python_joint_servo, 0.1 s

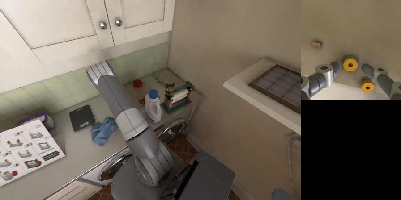R joints 10 57 -14 77 0 58 135, 673 -212 46, -3 0 -100, -100 -3 3, 35, tips 0 -31 176, 30 122 159, 0 28 179, -30 122 159. Torso joints 905. Base. Head -49 49. Camera -8 98 861, 43 -49 -76, -75 -66 0
arm.servo_j([0.172, 0.993, -0.250, 1.351, -0.001, 1.004, 2.355])
arm.gripper.move(0.035)
arm.move_thumb(0.000, -0.031, 0.176)
arm.move_index(0.030, 0.122, 0.159)
arm.move_middle(0.000, 0.028, 0.179)
arm.move_ring(-0.030, 0.122, 0.159)
torso.move(0.905)
base.move(0.000, 0.000, 0.000)
head.move(-0.849, 0.860)

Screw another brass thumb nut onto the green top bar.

arm.servo_j([0.174, 1.008, -0.248, 1.352, 0.011, 0.983, 2.357])
arm.gripper.move(0.036)
arm.move_index(0.030, 0.126, 0.155)
arm.move_middle(0.000, 0.028, 0.178)
arm.move_ring(-0.030, 0.126, 0.156)
head.move(-0.847, 0.861)
